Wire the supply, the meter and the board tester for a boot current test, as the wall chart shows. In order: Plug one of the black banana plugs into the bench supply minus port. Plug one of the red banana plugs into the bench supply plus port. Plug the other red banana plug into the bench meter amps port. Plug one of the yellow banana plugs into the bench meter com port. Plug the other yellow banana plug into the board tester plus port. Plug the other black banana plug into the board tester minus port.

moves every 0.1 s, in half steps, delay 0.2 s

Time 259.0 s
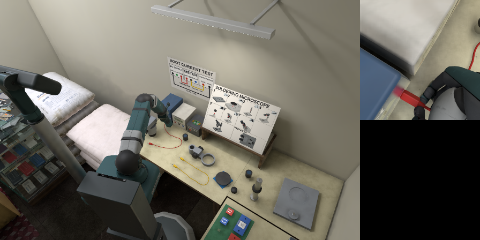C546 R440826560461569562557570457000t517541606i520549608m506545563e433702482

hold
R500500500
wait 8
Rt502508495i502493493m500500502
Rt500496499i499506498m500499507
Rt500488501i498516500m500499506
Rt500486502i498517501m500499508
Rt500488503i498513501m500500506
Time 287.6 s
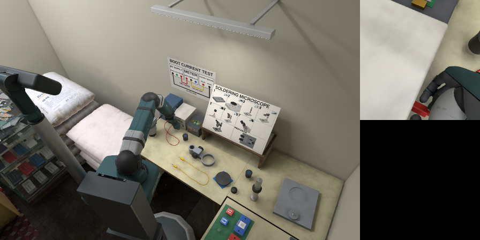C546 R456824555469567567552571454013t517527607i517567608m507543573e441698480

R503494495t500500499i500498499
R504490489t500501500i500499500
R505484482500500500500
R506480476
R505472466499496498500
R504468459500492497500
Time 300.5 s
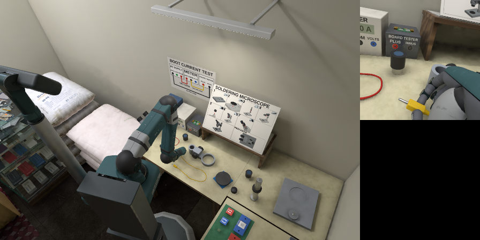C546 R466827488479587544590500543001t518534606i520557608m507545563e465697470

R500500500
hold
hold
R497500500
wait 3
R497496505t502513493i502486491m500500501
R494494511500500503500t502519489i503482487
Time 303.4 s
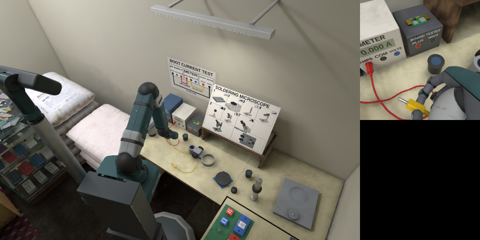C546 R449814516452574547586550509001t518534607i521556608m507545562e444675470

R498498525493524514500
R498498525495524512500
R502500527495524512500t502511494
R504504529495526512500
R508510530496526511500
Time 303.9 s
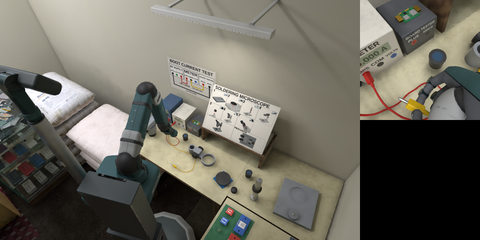C546 R449813522453571553579560490001t518534607i521556608m507545563e442675471

R511516533498526510500t502513493i500487491
R512522532498526510500t503514493i501486491
R512522532498526510500t503516491i501484489
R514524531498526510500t503518489i503483488
R514522531499524508500t502520488i504482487
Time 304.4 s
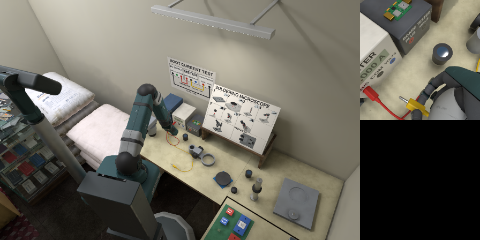C546 R451816532460568562566568469001t519534607i519556608m507545563e442680473

R512520526498520507500t502518490i504484489
R511518522500516506500t501515492i503487491m500500499
R509512516500512503500t501510495i502490494m500501499
R508508512500508503500t501509495i502491495
hold
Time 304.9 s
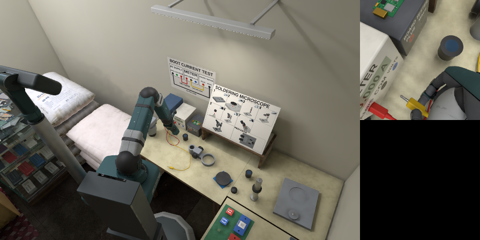C546 R454822539468566568555571456001t520534607i519556608m507545562e442687477

R501502502500502500500m500500501
hold
R500500500
hold
hold
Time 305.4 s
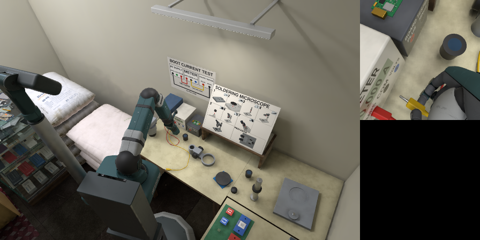C546 R455822540470566569553572455002t520534607i519556608m507546562e443689477

hold
hold
hold
R502500499
hold
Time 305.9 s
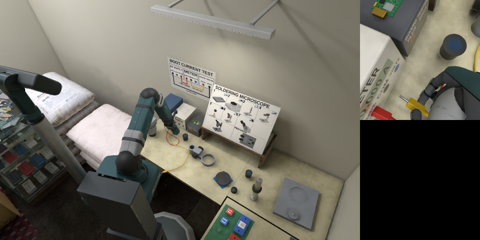C546 R455822540469566569553572455002t520534607i519556608m507546563e443689477

hold
hold
hold
hold
hold
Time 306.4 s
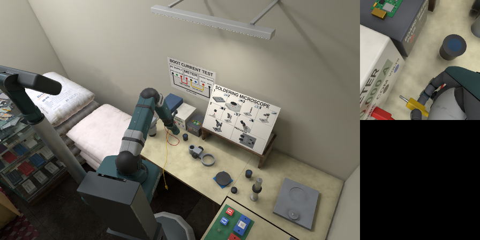C546 R455822540470566569553572455002t520534607i519556608m507546563e443689477

hold
hold
hold
hold
Rt500509495
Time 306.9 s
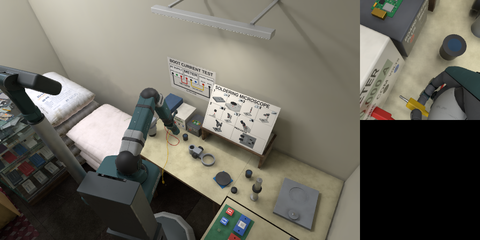C546 R455822540470566569553572455002t520534607i519556608m507546563e443689477

hold
hold
hold
hold
hold
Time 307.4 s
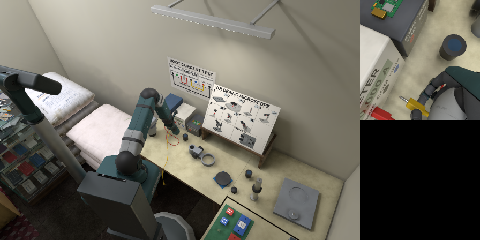C546 R455822540470566569553572455002t519534607i519556608m507546563e443689477

hold
hold
hold
hold
hold
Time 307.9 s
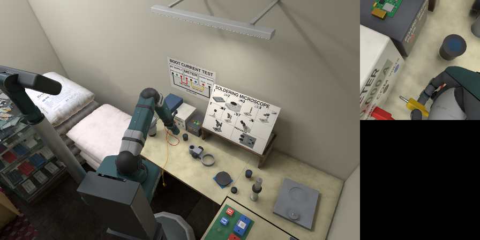C546 R455822540470566569553572455002t519534607i519556608m507546563e443689477

hold
hold
hold
hold
hold
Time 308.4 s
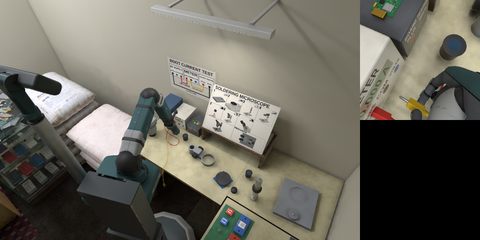C546 R455822540470566569553572455002t519534607i519556608m507546563e443689477

hold
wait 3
R501500502500498500500
R503502503497496500500
R505504503496492498500
R507506505496490498500
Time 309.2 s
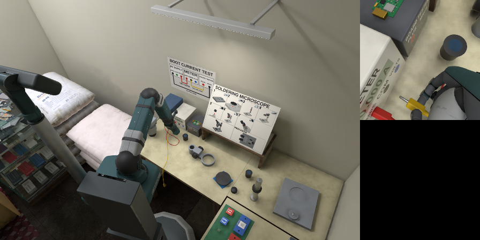C546 R455823540469566568554572455002t519534607i519556608m507546563e443689477

R509508508495490497500
R512508511493490498500
R513506512496492498500
R511504512
R508502509
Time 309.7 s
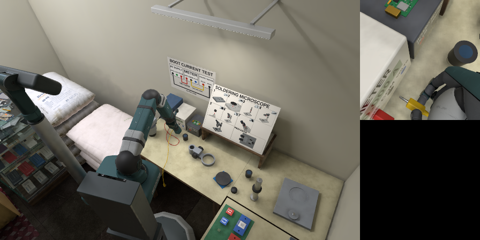C546 R457824542465570563558569456002t519534607i519556608m507546563e444692478

R505500506
R503500503
R501500502
hold
hold
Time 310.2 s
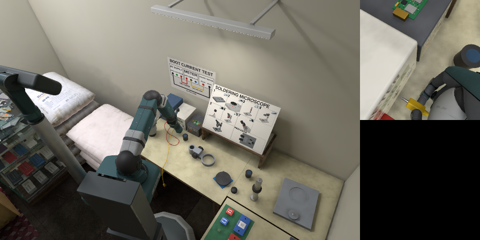C546 R459825544464570562559568457002t519534607i519556608m507546563e445694478

hold
hold
Rt499509496i501491494
hold
R501500502
R503498503
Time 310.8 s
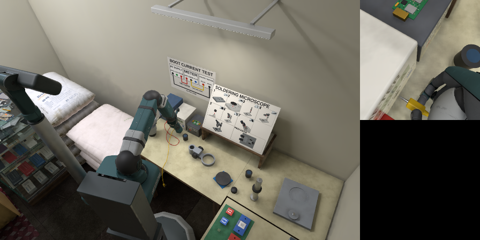C546 R459825544464570562559568457002t519534607i519556608m507546563e445694478

R502500506
R502500506
R504500505
R503500503
R503502503
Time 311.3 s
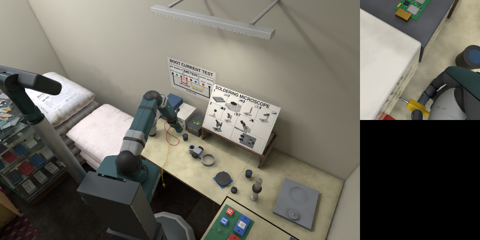C546 R460825545464570562559568457002t518534607i519556608m507546563e445694478

R504500505
R504500505
R502500506
R504500505
R504498505
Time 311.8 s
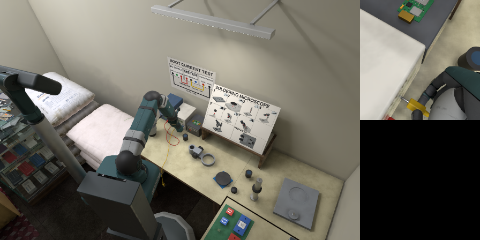C546 R460825546464570562559568457001t518534606i519556608m507546563e446695478

Rt501510495i502489493m500499500
Rt502512494i503487492
Rt502514493i502486491
Rt501516492i501484489
Rt502518490i504482487
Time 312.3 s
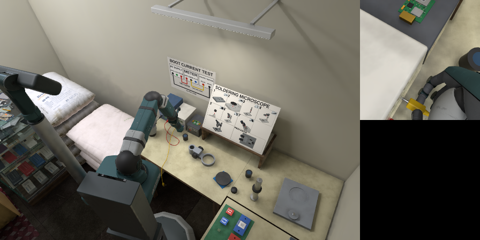C546 R461825546464570562559568457001t518534606i521556608m507545563e446696478

hold
Rt502519489
hold
hold
hold
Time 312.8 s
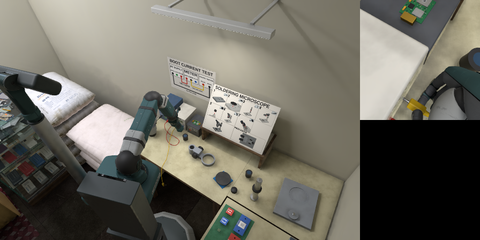C546 R461825546464570562559568457001t518535606i519556608m507545563e446695478

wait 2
R503500503
R505500506
R505500509
R505500509
R505500509
R505500509
R505498509500500500500
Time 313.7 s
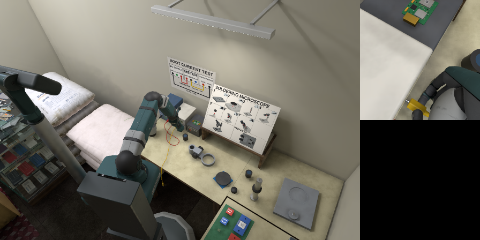C546 R462825547464570562559568457001t518535606i519556608m507545563e446696478

R506498510
R506498510
R506498510
R506498510
R506498510
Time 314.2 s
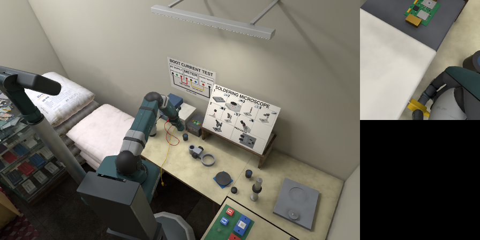C546 R462825548464570562559568457001t517535606i519556608m507545563e446697478

R506498510
R505498512
R505498512
R506498513
hold
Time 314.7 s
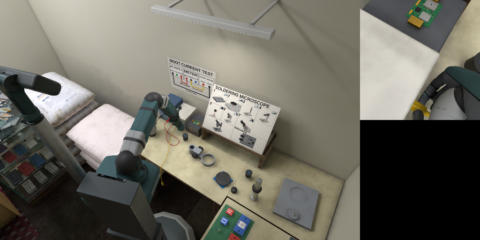C546 R463825549464570561559568457001t517535606i518556608m507545563e446697478

R506498513
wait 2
R501500504
hold
R500500503
R497500500
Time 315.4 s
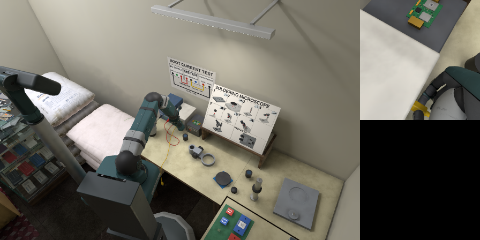C546 R463825549465570562559568457001t516535606i518556608m507545563e446697478

hold
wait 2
Rt504517491i504482487
Rt503512495i503487492
R498500501t501504499i501495498
Rt499499500i500501500
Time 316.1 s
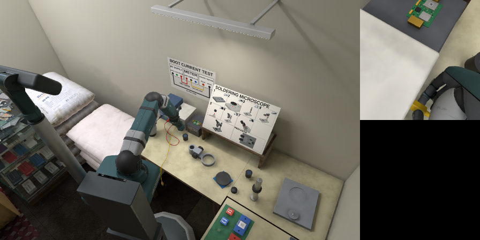C546 R463825549464570562559568457001t517535606i519556608m507545563e446697478

Rt499497500i499503500
Rt499495500i499505499
Rt500492500i499509499m500499505
Rt500496500m500499506
Rt501499500i500504500m500500507
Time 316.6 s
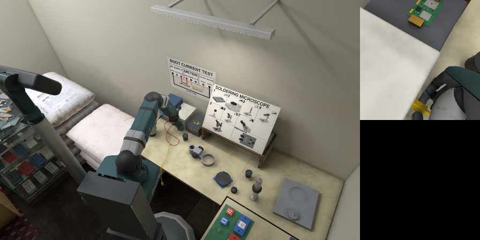C546 R462825549464570562559568457007t516531606i518561608m507545563e446697478

Ri500499500m500500506
Ri500499500m499500505
hold
Rm500500502
hold
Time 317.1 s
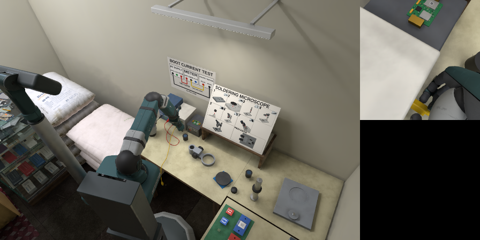C546 R462825549464570562559568457011t517528606i517566608m506544572e446697478

hold
R502494496
R503488492
R504480486
R505474482
R507468475499498498500
R509466471500494497500
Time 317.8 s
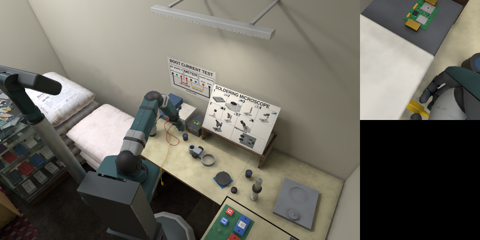C546 R463823547465570562559568457011t517528606i517566608m506544574e446694477

R508464469500488494500
R506466468502482493500
R505466469502476490500
R505468469502474490500
R503472473504472489500
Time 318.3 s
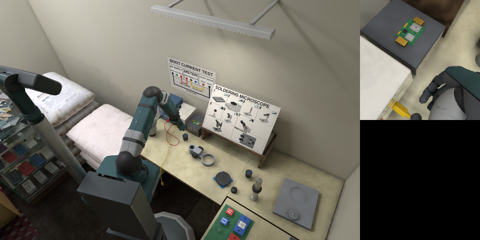C546 R465814540462571559565566462011t517528606i517566608m506544574e448683473

R503474476505472488500
R506476479504472486500
R507478481502472487500
R504482483502472487500
R504486483504472486500
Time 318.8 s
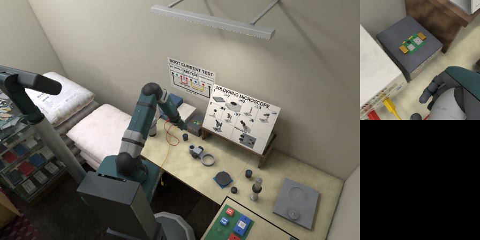C546 R466807532456573552579559483011t517528606i517566608m506544574e449674468

R504488483502472485500
R507490486502472485500
R508492488501472486500
R509496489501472486500
R511500488500474484500
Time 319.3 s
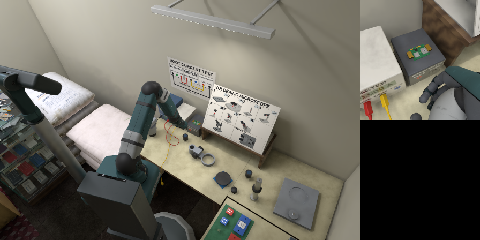C546 R467803528454578542587548506011t517528606i517566608m506544574e450670465

R511500488501474483500
R509500489501474483500
R509500489500474484500
R509500489498474483500
R508500491498474483500
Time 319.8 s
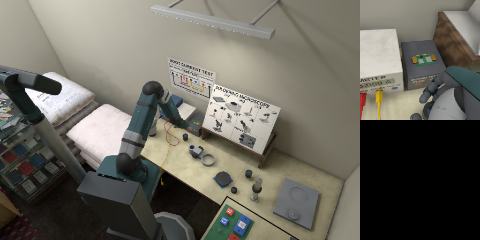C546 R470803524457585531589535528011t517528606i517566608m506544574e452669464

R508500491498474483500
R506502492498474483500
R506502492500474482500
R508504491500474482500
R508504491498474483500
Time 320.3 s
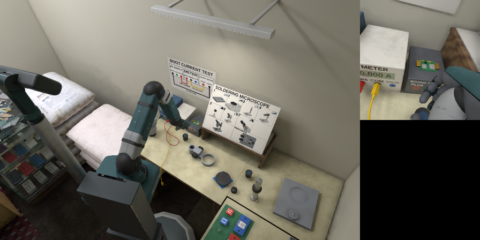C546 R472803521464591520584523549011t517528606i517566608m506544574e453669463

R506504492498476483500
R505506493497474481500
R505506493497474481500
R506508495497476481500
R506510495497476481500
